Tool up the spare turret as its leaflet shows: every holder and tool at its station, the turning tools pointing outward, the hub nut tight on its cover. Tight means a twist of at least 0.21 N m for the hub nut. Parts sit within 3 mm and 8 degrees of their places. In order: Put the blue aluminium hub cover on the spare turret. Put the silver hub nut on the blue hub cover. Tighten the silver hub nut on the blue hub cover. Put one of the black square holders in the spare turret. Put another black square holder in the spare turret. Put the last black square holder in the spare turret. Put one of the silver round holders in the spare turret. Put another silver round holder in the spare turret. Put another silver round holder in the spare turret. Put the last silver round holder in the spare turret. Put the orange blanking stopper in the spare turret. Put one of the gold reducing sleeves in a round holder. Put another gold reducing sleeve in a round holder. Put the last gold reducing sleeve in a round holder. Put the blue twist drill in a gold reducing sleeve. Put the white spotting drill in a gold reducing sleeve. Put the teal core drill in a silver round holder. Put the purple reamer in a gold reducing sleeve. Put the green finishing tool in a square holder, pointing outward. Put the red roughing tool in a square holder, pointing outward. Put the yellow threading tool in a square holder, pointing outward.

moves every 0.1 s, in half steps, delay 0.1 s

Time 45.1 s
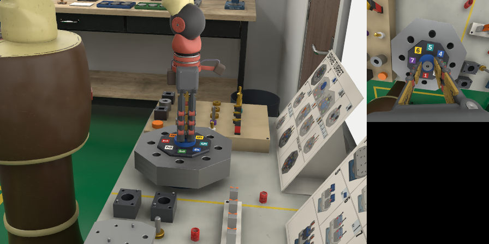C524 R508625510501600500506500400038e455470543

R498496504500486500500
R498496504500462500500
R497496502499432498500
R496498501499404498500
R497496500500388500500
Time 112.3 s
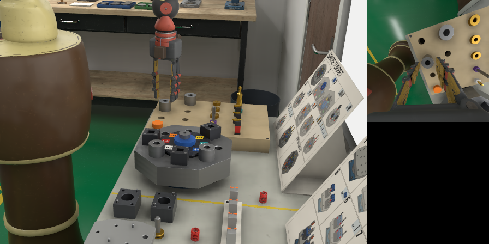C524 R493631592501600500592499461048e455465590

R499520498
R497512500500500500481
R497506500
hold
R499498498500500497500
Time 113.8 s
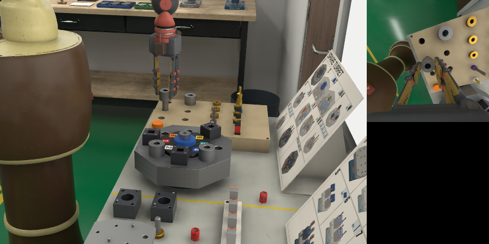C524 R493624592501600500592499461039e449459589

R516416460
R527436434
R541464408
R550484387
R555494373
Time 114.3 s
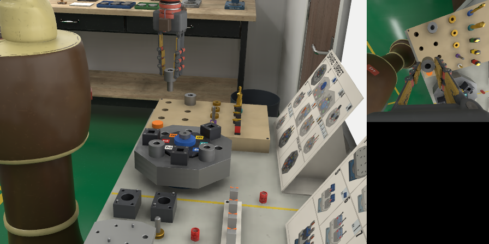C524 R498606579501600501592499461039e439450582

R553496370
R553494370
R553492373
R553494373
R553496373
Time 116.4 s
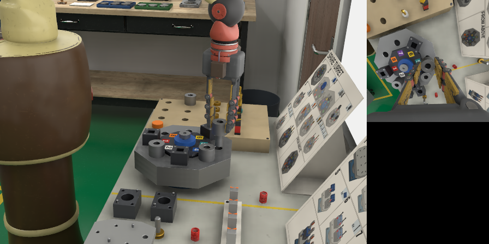C524 R529616507501600500592499461039e462474544

hold
hold
hold
hold
R497498500
R497502500
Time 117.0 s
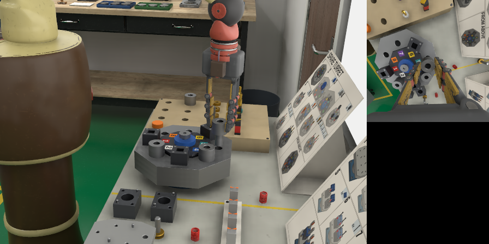C524 R529616507501600500592499461039e462474545

R497508502
R497510502
R497508502
hold
hold
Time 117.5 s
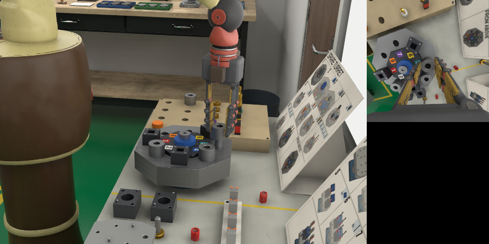C524 R529619507501600500592499461039e463476544

hold
hold
R498506501
R498516501
R498524501
R498524501
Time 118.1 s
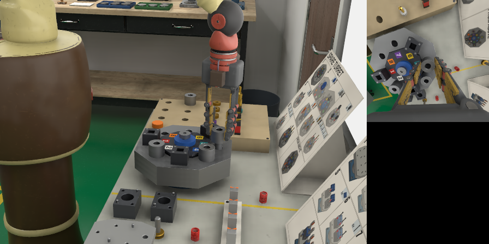C524 R529622507501600500592500461039e464477543

R498520501
R498514501499500498510
R498504501499500498509
hold
hold
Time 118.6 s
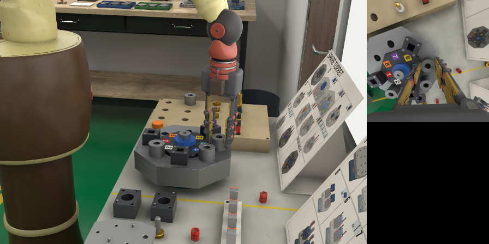C524 R529627507501600500592499461041e466481542

hold
hold
R494492502
R494482502
R497470502
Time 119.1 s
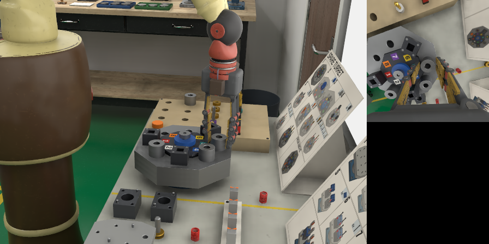C524 R529627507501600500592499461048e466481542

R497462507500498500500
R495462518
R492474540500494500500
R487488565500488500500
R481498594501484502500
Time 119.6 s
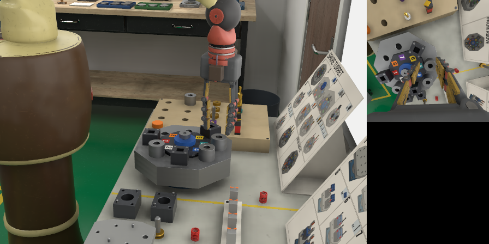C524 R528619513501600500593499464048e463475546

R479496613500480500500
R477496624500478500500
R475496628500478500500
R477496628501478502500
R476496627503478500500
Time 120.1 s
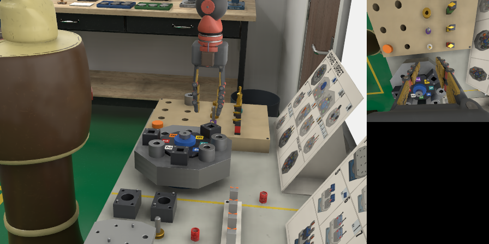C524 R523620544501600499598499483048e461468562

R478498625503478500500
R476498627503478500500
R477496628502476499500
R477496628502476499500
R476498627501478502500
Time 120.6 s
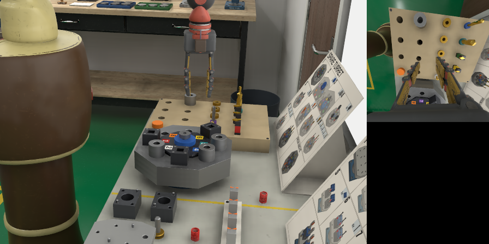C524 R518619578502600499600498504048e458463580

R477498621501480502500
R482502600503482500500
R486510578503486500500
R492522547503492500500
R498530521
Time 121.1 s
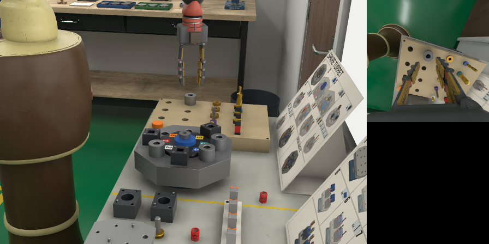C524 R513622605501600499598499520048e457463596

R499532506
R499524498
R498510497
hold
R497498500
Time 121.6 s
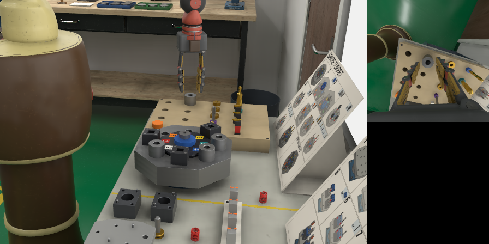C524 R513628607501600500598499521048e461468598

hold
R499498498
hold
R499496496
R499496496
hold
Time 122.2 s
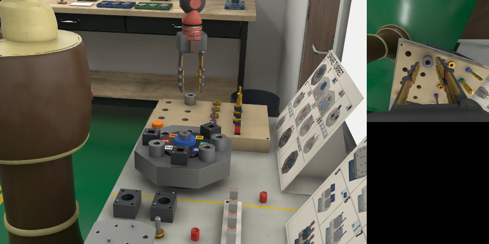C524 R513628607501600500598499521048e461468598

hold
R499504498
R499514498
R499522498
R500524497
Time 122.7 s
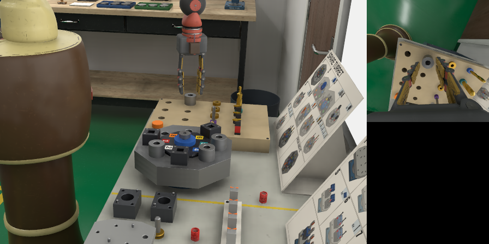C524 R513630606501600500598499521048e462469598

R499522498
R498516497502498499481
R499508498
R499502498500500500500
hold
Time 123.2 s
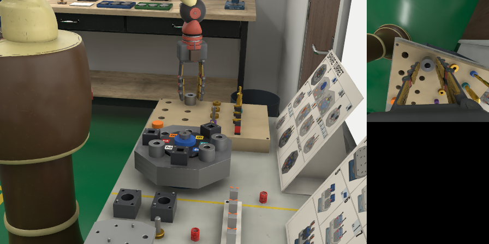C524 R514636606501600500598499521048e465473598

hold
hold
hold
hold
hold
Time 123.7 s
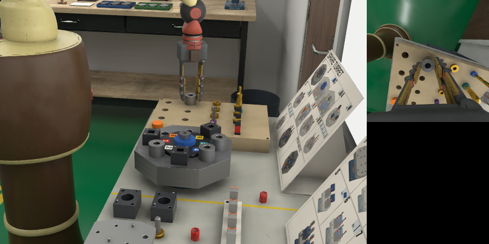C524 R514636606500600500598500521039e465473598

R499482498
R499462498
R499438498
R498422497
R497416492
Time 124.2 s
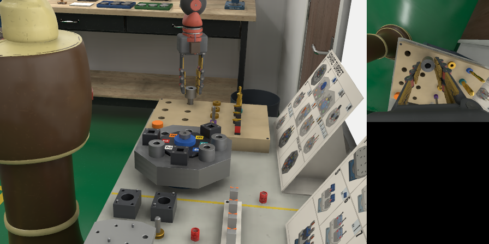C524 R514627606501600500598499521039e462469597

R496424483
R498446460
R496470432
R497486402
R497492380
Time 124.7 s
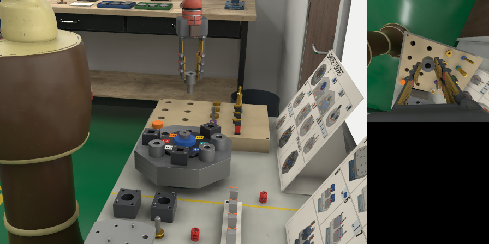C524 R513614596501600500598499521039e453459592

R494494370
R493496368
R495496367
R495494367
R494494370
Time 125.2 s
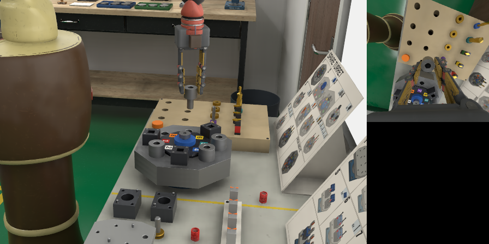C524 R512614561501600501598499521039e452459574

R494496377
R495496396
R497494422
R497498453
R498500477
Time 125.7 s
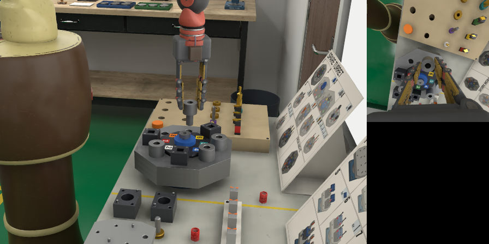C524 R511614533501600501598499521039e452461559

R498504494
R497504500
hold
hold
hold
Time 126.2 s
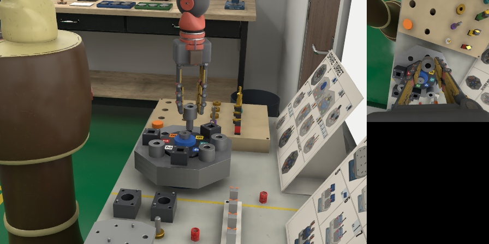C524 R511616531501600500598500521039e453463557

hold
hold
hold
R498494504
R497494507
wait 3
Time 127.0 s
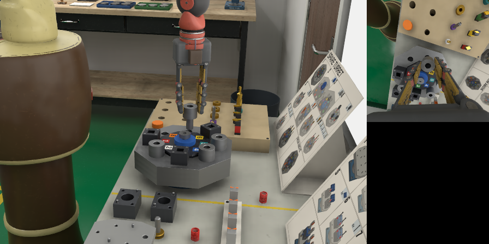C524 R511616532501600500598499521039e453462557

R496498501
R493504500
R493510500
R496510501
R498506501
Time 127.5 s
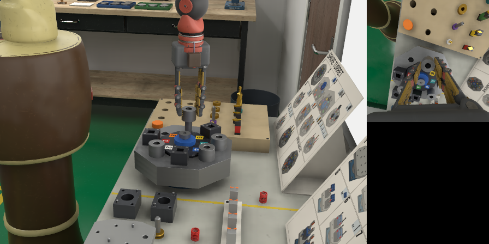C524 R510618532501600500598499521039e454464557

R498502501
hold
hold
R498504501
R498516501
R498526501
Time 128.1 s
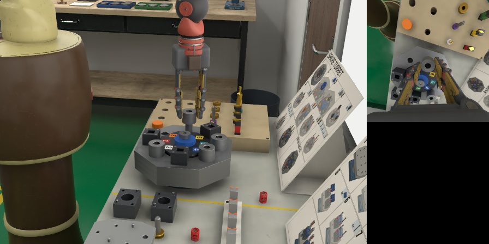C524 R511621532501600500598500521039e456466556

R498526501
R498518501
R498512501500500497510
R498504501500500497509
hold
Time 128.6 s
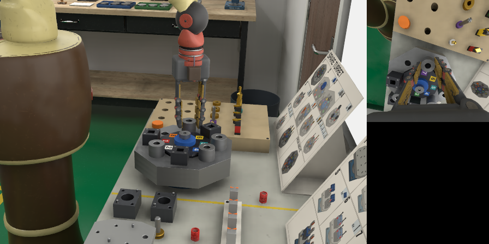C524 R511627532501600500598499521039e458469555

hold
hold
hold
R494494502
R494482502
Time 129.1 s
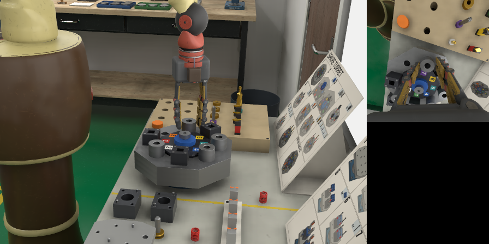C524 R511627532501600500598499521048e458470555

R497470502
R496462505500496500500
R488464511500488503500
R477474523498470501500
R466490539500450500496
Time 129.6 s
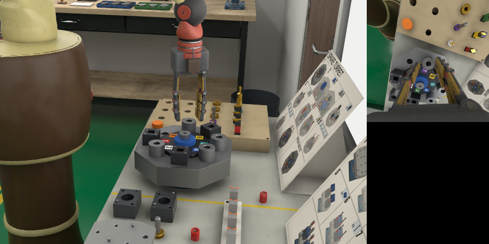C524 R510621532501600500597499525048e455465557

R450496557500428500500
R439498570500412500500
R435496575500406500500
R436500572500408500500
R446510560501422502500
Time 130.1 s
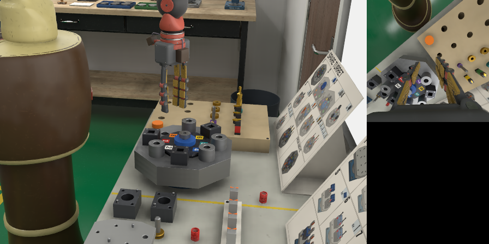C524 R497620548501600499559500580045e448459565

R459524546501438502500
R475534527501462502500
R486540515501480502500
R493536505
R498524501
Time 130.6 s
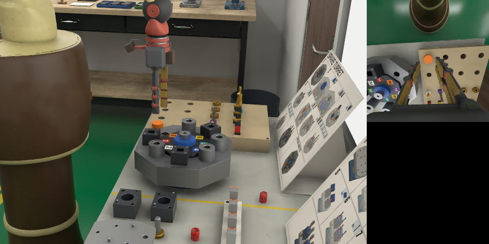C524 R488627558500600500514500599044e449461569

R497512500
hold
hold
hold
R498504501
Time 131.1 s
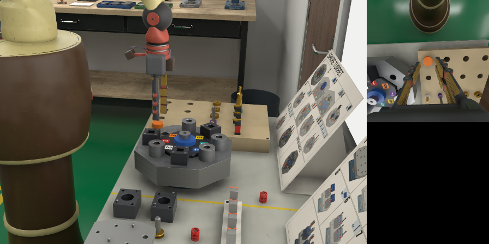C524 R488631558500600500514500599044e452464568

R498514501
R498522501
R498526501
R498524501500500497500
R496518501500500497479
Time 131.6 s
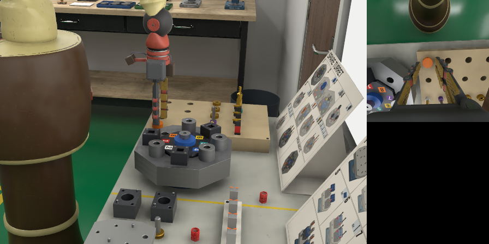C524 R488636558500600500514500599044e455468567

R496508501
R498502501500500500500
hold
hold
hold
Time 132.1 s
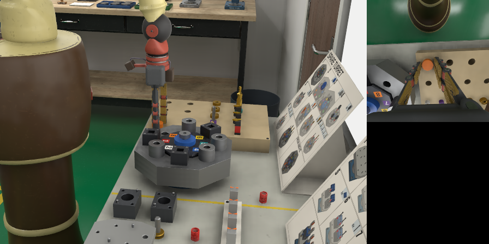C524 R488639558501600500514500599034e457470567

hold
hold
hold
R498480501
R497462502
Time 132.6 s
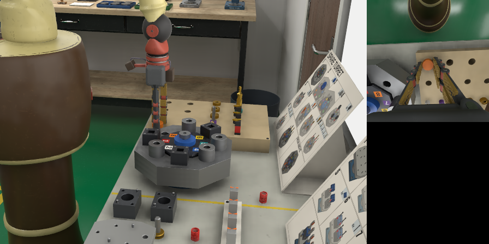C524 R488639558501600500514500599032e457470567

R497440502
R496426501
R499422498500496500500
R498430494500488500500
R501450484500470503500
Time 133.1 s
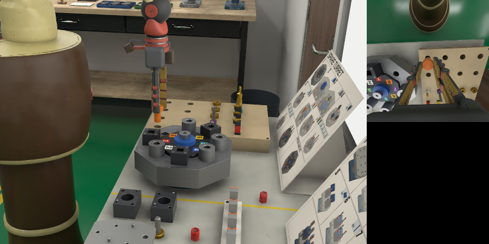C524 R488624558502600500513500599032e446459569

R506472474500448503500
R508488463500426500500
R510496451499412498500
R507498447499402498500
R507498447497398500500
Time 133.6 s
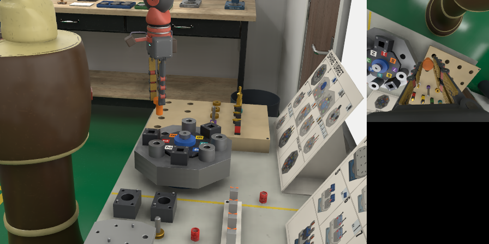C524 R490617550501600500460500592032e443456566

R509496447497398500500
R510496449497398500500
R510496449499398498500
R509496450499404498500
R506496459497418500500
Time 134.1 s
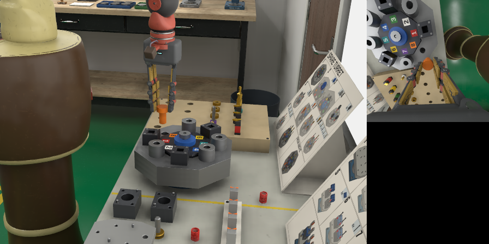C524 R493617536501600501402501521032e444458558

R504496471497436500500
R502500482497460500500
R499504491500480500500
R499506498
R498506501
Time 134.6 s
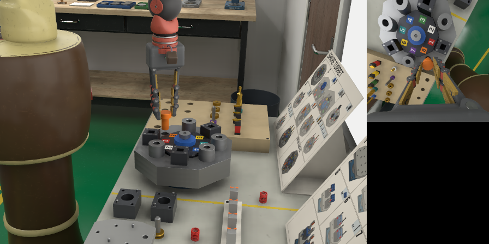C524 R494618528501600500404501471032e445460554

hold
hold
hold
R497500502
R497504502
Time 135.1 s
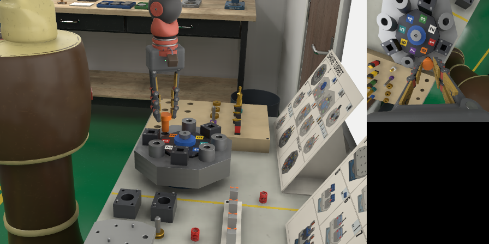C524 R494619528501600500404501471032e446461554

R498510501
R498512501
R498510501
hold
R498498501
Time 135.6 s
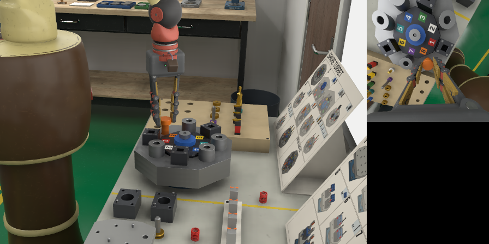C524 R494623528501600500404501471032e448463553

hold
hold
R498506501
R498518501
R498526501
R498528501
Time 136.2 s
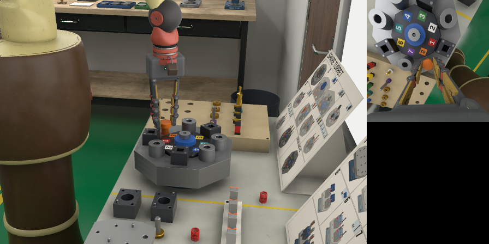C524 R494625528501600500404501471032e449464552

R498522501
R498514501499500498510
hold
hold
hold
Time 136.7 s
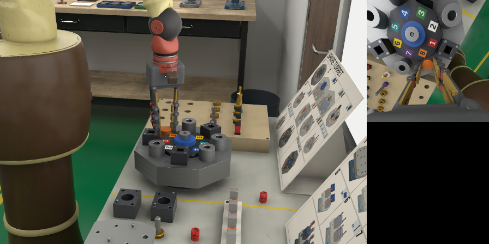C524 R494630528501600500404501471032e452468551

hold
hold
R497494502
R497482502
R497468502
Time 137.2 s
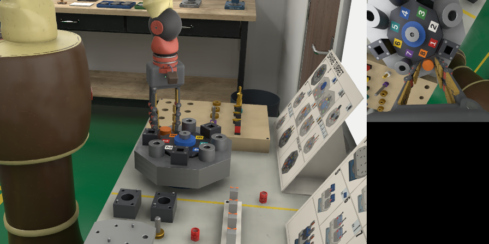C524 R494630528501600500404501471042e452468551

R499454506
R508448514
R521460534
R539476556500500500496
R558490579
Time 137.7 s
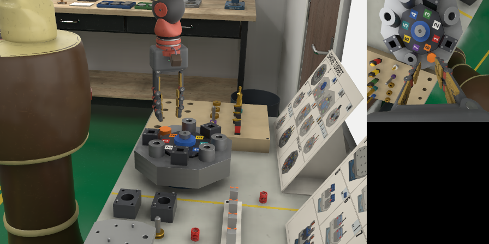C524 R498620533501600500404501471042e448461556

R571494597
R576496608
R580496610
R579496609
R574498602
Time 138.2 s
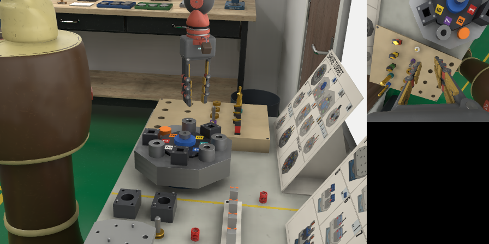C524 R518619559501600499404500471038e457464570

R562510588
R548524569
R529536541
R514542520502500499500
R502536506
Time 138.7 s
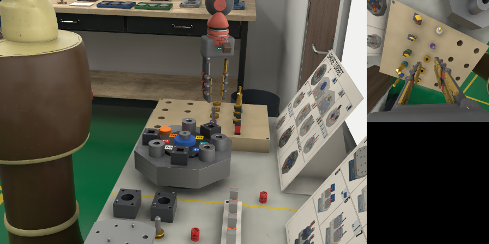C524 R532625578501600499404500471038e467471581

R498526501
R497512500
R497502500
hold
hold
hold
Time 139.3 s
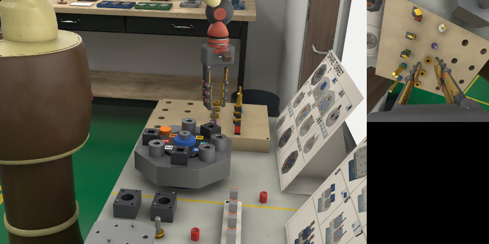C524 R532631578501600500404501471038e470476581

hold
R499496498
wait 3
R497506500
R497516500
R498524501
